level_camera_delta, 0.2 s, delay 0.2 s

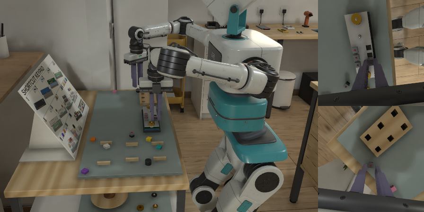R -105 595 1550, 0 100 0, -71 0 -71, 24. L -7 596 1180, 0 100 0, 100 0 8, 15. Base. Camera 653, 0 42 91, 100 -1 0

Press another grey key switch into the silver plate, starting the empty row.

R500500500 L500501500500500500515
